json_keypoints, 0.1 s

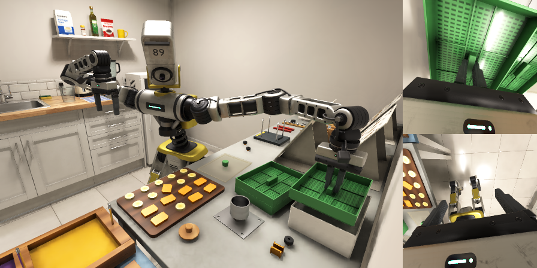R 281 -111 261, 0 0 -100, 0 -100 0, 110. L 149 742 124, 0 -1 -100, -19 -98 1, 14. Base. Camera 809 716 486, -78 -51 -35, -55 83 0
{"right": {"points": [280.9, -110.7, 381.3, 280.9, -45.6, 261.3, 280.9, -175.6, 261.2]}, "left": {"points": [148.9, 743.0, 244.0, 145.3, 725.8, 124.1, 151.8, 758.7, 123.9]}, "base": [0.0, 0.0, 0.000]}

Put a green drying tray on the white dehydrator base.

{"right": {"points": [280.9, -111.1, 381.2, 280.9, -46.0, 261.3, 280.8, -176.0, 261.2]}, "left": {"points": [151.1, 750.7, 237.6, 149.1, 741.0, 117.6, 152.7, 760.7, 117.7]}}
